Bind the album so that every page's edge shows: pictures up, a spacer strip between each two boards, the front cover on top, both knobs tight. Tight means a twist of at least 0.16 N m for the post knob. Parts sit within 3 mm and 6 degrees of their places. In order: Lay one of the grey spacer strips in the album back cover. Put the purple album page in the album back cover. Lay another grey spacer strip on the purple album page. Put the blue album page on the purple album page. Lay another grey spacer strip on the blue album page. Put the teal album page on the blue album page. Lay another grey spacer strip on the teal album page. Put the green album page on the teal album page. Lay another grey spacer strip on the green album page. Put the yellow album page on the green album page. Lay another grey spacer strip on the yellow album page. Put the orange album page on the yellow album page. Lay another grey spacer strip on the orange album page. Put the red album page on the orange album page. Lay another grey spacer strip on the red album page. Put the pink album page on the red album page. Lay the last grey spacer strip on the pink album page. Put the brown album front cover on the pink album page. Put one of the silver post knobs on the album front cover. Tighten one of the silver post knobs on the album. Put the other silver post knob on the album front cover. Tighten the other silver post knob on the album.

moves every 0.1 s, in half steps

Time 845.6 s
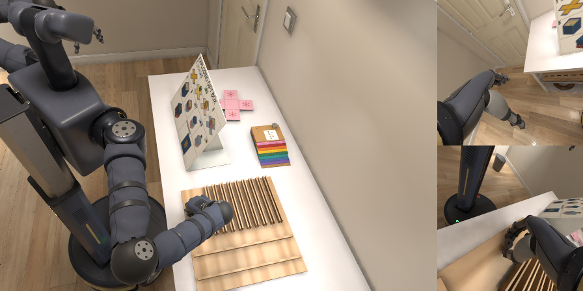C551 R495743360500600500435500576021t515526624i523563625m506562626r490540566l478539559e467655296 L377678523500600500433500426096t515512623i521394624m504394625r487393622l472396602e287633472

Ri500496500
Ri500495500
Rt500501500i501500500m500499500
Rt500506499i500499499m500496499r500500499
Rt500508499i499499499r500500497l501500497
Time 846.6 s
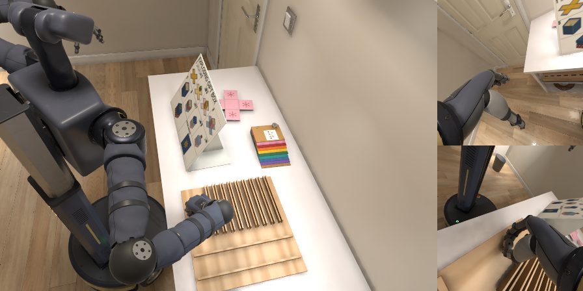C551 R495741360500600500435500576018t515528624i524559625m507562625r490540561l479539555e466654296 L377678523500600500433500426096t515512623i521394624m504394625r487393622l472396602e287633472

R506462507i499495499r500501497l500500498
R510460512t500510498l500500498
R518462520r500501497
R530464531500502500500t500511498m500493498l500501499
R542468544t500511497r500501498l500501499
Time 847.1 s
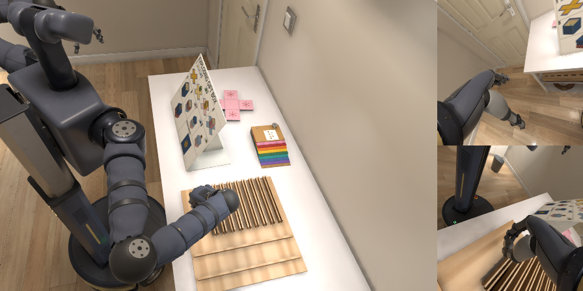C551 R499731365500600500435500576016t516528624i523557625m506562625r490541557l479540552e468653297 L377678523500600500433500426096t515512623i521394624m504394625r487393622l472396602e287633472

R552468556500502500500
R557472565500502500500m500492497r500501499l500501499e573516526
R556478569500502500500m500491496r500501499
R555484573500502500500t499511497
R554486576
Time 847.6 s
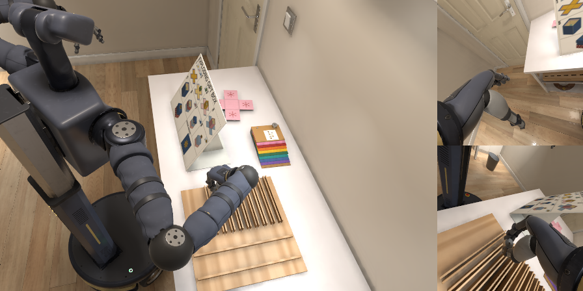C551 R514724382499600500436500577015t516529624i523556625m506562626r490542556l478541551e487656305 L377678523500600500433500426096t515512623i521394624m504394625r487393622l472396602e287634472

R555490573499502498500r499501500
R555494573499504498500t499512497
R555496573
R556498575502502499500
R556498575502502499500
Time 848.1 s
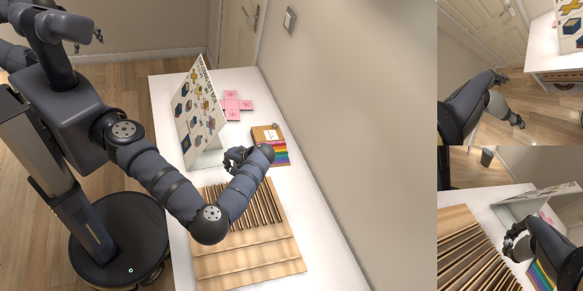C551 R529722402500600500438500579015t515529624i523556625m506562626r490543556l478541551e507658320 L377678523500600500433500426096t515512623i521394624m504394625r487393622l472396602e287634472

R554498576
R554498576499502498500
R554496576499504498500e549500573
R554494576
R552492578
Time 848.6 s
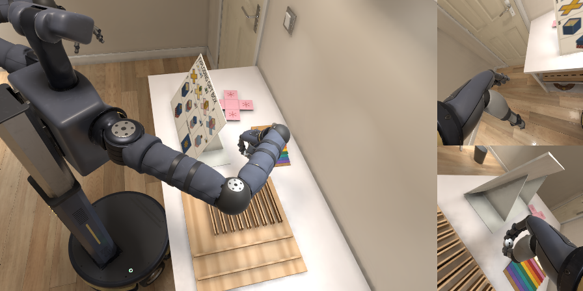C551 R544721422500600500440500580015t515529624i523556625m506562626r490543556l478541551e521659340 L377678523500600500433500426096t515512623i521394624m504394625r487393622l472396602e287633472

R543496583502502499500
R534498588e529500583
R529502590499504498500
R529502591
R525504591
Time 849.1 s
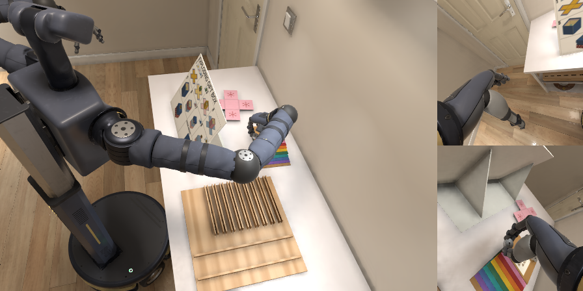C551 R553721445500600500442500581015t515529624i523556625m506562626r490543556l478541551e528661364 L377678523500600500433500426096t515512623i521394624m504394625r487393622l472396602e287633472

R522504589502502499500
R519504580e503502587
R515506564501502498500
R512506549
R509510537
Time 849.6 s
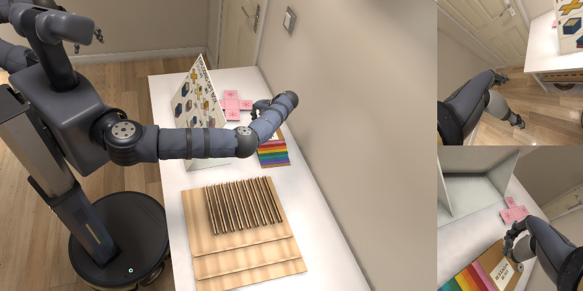C551 R558723465500600500443500582015t515529624i523556625m506562626r490543556l478541551e529663385 L377678523500600500433500426096t515512623i521394624m504394625r487393622l472396602e287634472

R506512527500502500500i500498499m499490495
R504510520
R501506512
hold
R500500500
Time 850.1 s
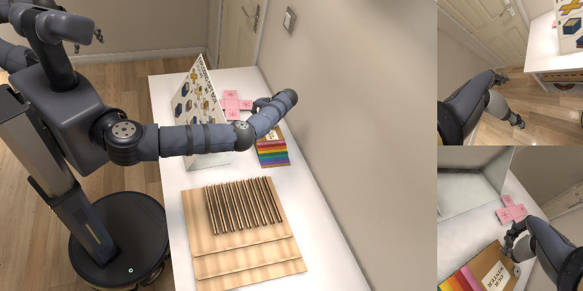C551 R559725470500600500443500582015t515529624i524556624m506561625r490543556l478541551e528664392 L377678523500600500433500426096t515512623i521394624m504394625r487393622l472396602e287634472

hold
hold
hold
R501504498
R503508495
R505514494
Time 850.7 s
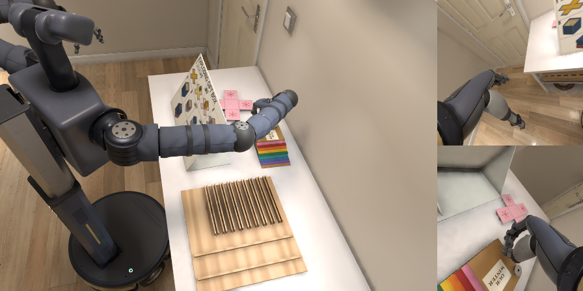C551 R560726469500600500443500582015t515529624i524556624m506561625r490543556l478541551e528665391 L377678523500600500433500426096t515512623i521394624m504394625r487393622l472396602e287634472

R505516494
R501518498t498513496i500499500m500491496
R501516498
R500514500
R500512500
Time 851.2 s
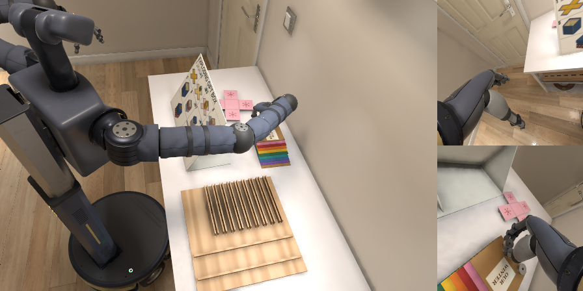C551 R560730469500600500443500582015t514529624i524556625m506562625r490543556l478541551e527667392 L377678523500600500433500426096t515512623i521394624m504394625r487393622l472396602e287634472

R500510500
R502508499
R500504500
hold
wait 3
R498500501
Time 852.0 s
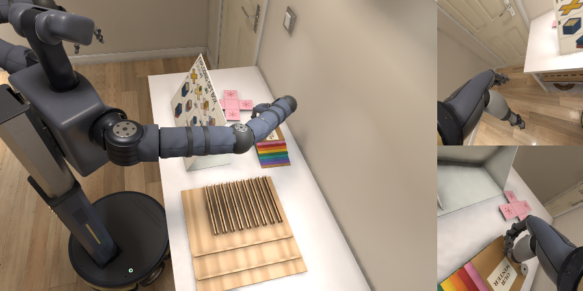C551 R560732468500600500443500582015t514529624i524556625m506562625r490543556l478541551e527668392 L377678523500600500433500426096t515512623i521394624m504394625r487393622l472396602e287634472

R498502499t500512497m500489496
hold
R500502500
R500502500
R498504501
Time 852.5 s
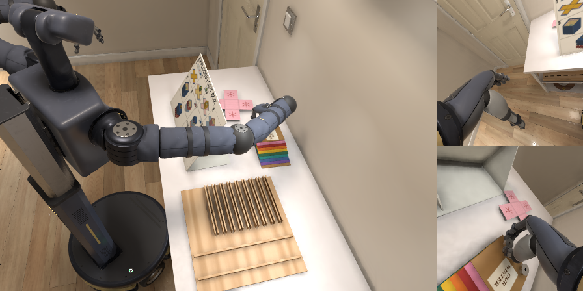C551 R560732468500600500443500582015t514529624i524556625m507562626r490543556l478541551e527668392 L377678523500600500433500426096t515512623i521394624m504394625r487393622l472396602e287634472

R498506501
hold
R500504500
R502506499
hold
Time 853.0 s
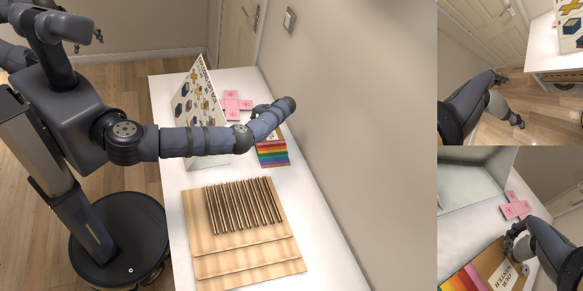C551 R560733469500600500443500582015t515529624i524556625m507562626r490543556l478541551e527669392 L377678523500600500433500426096t515512623i521394624m504394625r487393622l472396602e287634472

hold
hold
hold
hold
hold
R498500501500516500500
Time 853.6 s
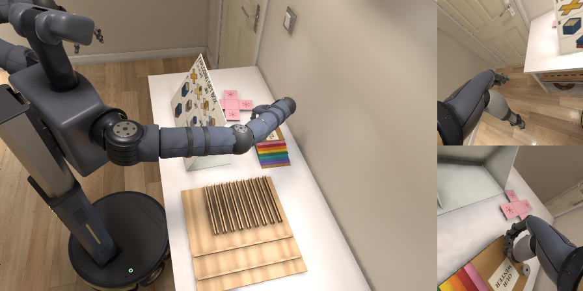C551 R560734468500600500443500582015t515529624i524556625m507562626r490543556l478541551e527669392 L377678523500600500433500426096t515512623i521394624m504394625r487393622l472396602e287634472

R500500500500532500500
R500500500500540500500t501513496i499500500e507484454
R500500500500540500500
R500500500500540500500
R500500500500540500500
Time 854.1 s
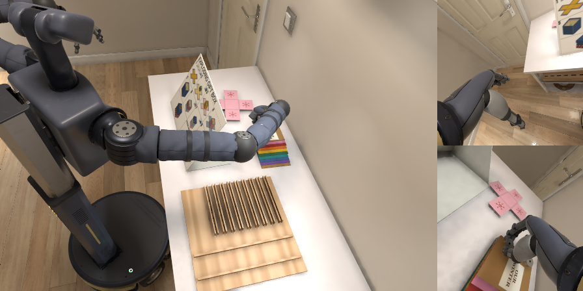C551 R560734469500600500474500597016t515529624i523557625m507562626r490543556l478541551e529666382 L377678523500600500433500426096t515512623i521394624m504394625r487393622l472396602e287633472

R500500500500540500500
R499500498500540500500e504474478
R499500498500540500500
R502500499500540500500
R502500499500540500500
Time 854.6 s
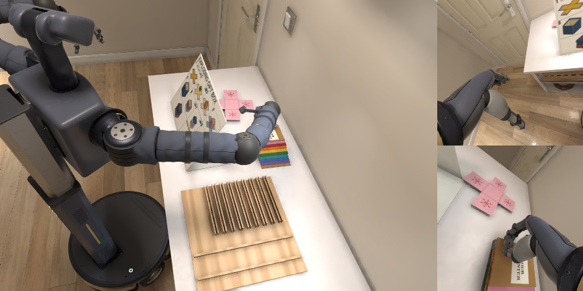C551 R560734469500600500510500599016t515529624i523557625m507562626r490543556l478541551e529660376 L377678523500600500433500426096t515512623i521394624m504394625r487393622l472396602e287634472

R502500499500540500500
R500500500500540500500
R500500500500540500500e500476506
R501500502500542500500
R502500501500540500500
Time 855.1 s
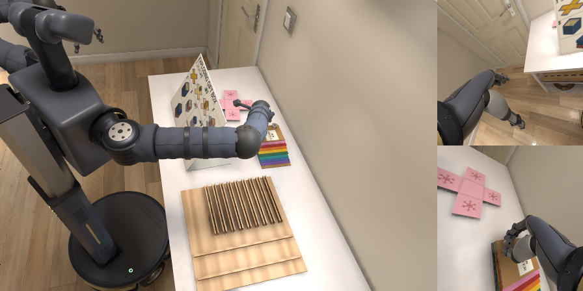C551 R560734469500600500546500589016t515529624i523557625m507562626r490543556l478541551e529653377 L377678523500600500433500426096t515512623i521394624m504394625r487393622l472396602e287633472

R502500499500524500500
hold
R500500500
hold
hold
R500500500500518500500
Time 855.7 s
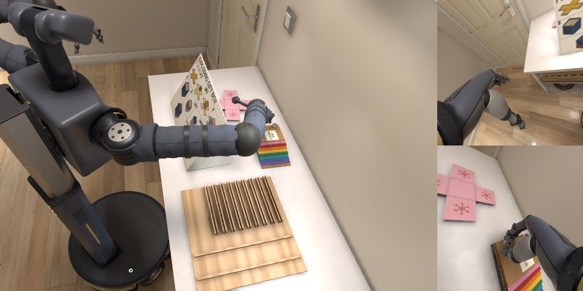C551 R560734469500600500555500584016t515529624i523557625m507562626r490543556l478541551e529652378 L377678523500600500433500426096t515512623i521394624m504394625r487393622l472396602e287633472

R500500500498534501500
R500500500498540501500m499489494
R500500500500540500500
R500500500500540500500
R500500500500538500500
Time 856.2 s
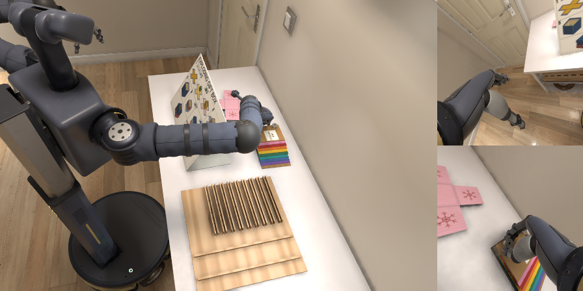C551 R561734469500600500580500560016t515529624i523557625m506562625r490543556l478541551e529652381 L377678523500600500433500426096t515512623i521394624m504394625r487393622l472396602e287633472

R500500500500538500500
R500498500500540500500
R500498500500540500500
R500500500500536500500e496496530
R500498500500522500500
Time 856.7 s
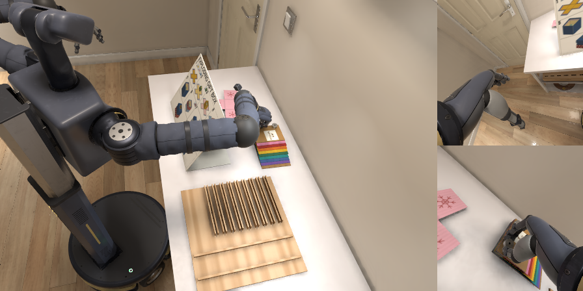C551 R561734469500600500596500529016t515529624i523557625m506562625r490543556l478541551e528653388 L377678523500600500433500426096t515512623i521394624m504394625r487393622l472396602e287633472

hold
R499500498498502501500
hold
R500498500
R500498500500502500500
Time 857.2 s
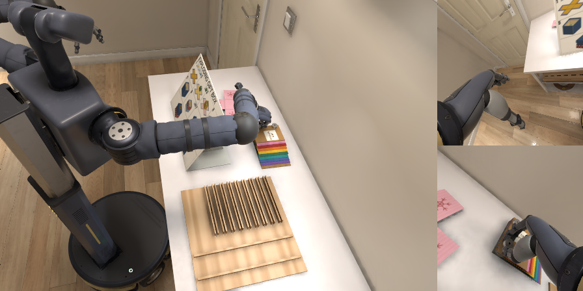C551 R561734469500600500597500525016t515529624i523557625m506562625r490543556l478541551e528652389 L377678523500600500433500426096t515512623i521394624m504394625r487393622l472396602e287633472

R500498500500514500500
R500500500500524500500
R500500500499530498500
R500500500499532498500
R502500499500532500500
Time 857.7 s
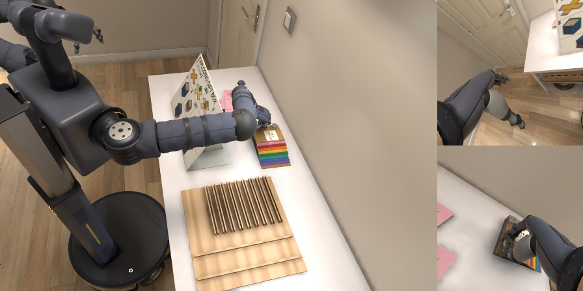C551 R561734469500600500600500504016t515529624i523557625m506562625r490543556l478541551e527654394 L377678523500600500433500426096t515512623i521394624m504394625r487393622l472396602e287633472

R502498499500532500500
R500498500500532500500t499512497i500498499m499490496
R500500500500530500500e491498528
R500500500500518500500
hold
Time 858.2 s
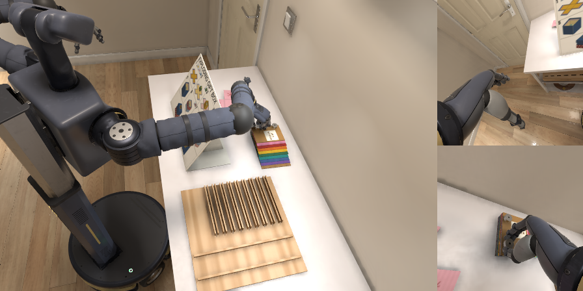C551 R561734469500600500598500479016t514529624i523557625m505562625r490543556l478541551e526654400 L377678523500600500433500426096t515512623i521394624m504394625r487393622l472396602e287633472

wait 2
Rt500506499i500499500m500495498
Rt500501500i500501500m500500501
Rt500499500i500502500m500502500
Rt500497500i500503500m500503500
Rt500496500i500504500m500503499
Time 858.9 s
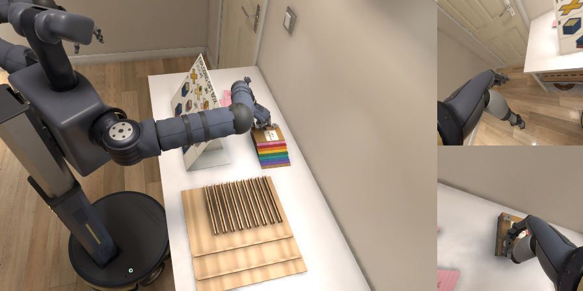C551 R561734469500600500598500479021t514526624i523559625m505565625r490543556l478541551e526654400 L377678523500600500433500426096t515512623i521394624m504394625r487393622l472396602e287633472

Rt500492500i500512501m500507500r500499502l500499501
Ri500513500m500509500r500500504l501497503
Ri500511500m501507500r500499504l501498505
Rr501497504
Rr500498504l500500502
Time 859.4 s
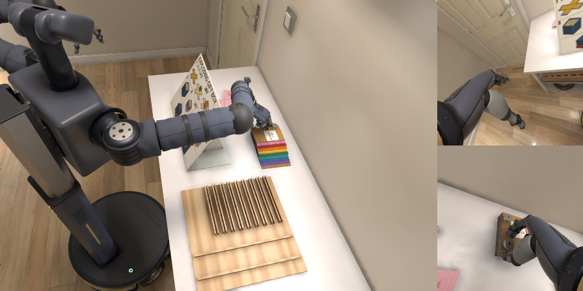C551 R561734469500600500598500479040t514519624i524574625m506574625r490540562l479539556e526654400 L377678523500600500433500426096t515512623i521394624m504394625r487393622l472396602e287633472

R500498500500492500500t501500500r500499505l500501503
R500498500500476500500
R500498500500466500500l500500503
R500498500500462500500
R500500500500462500500
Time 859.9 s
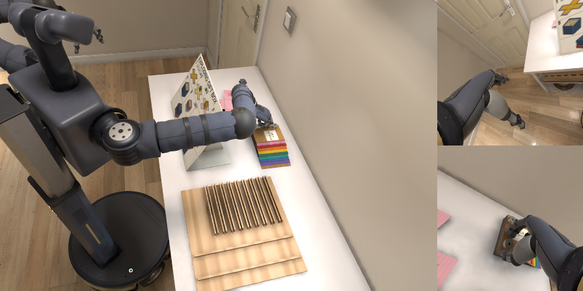C551 R561734469500600499600500504040t515519624i524574625m506574625r490540566l478539559e527653395 L377678523500600500433500426096t515512623i521394624m504394625r487393622l472396602e287633472

R500500500500462500500
R498500501500460500500e505492467
R498500501502460499500
R500498500502462499500
R500498500501462502500
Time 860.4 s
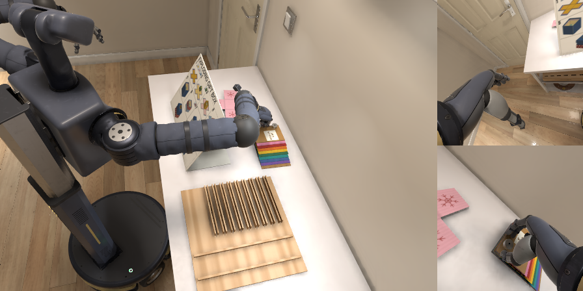C551 R561734469501600500592500539040t515519624i524574625m506574625r490540566l478539559e529653386 L377678523500600500433500426096t515512623i521394624m504394625r487393622l472396602e287634472

R500498500501462502500
R500500500500462500500
R500500500500462500500e501494477
R499500498500462500500 Le500496500
R501502498502462499500e501496481
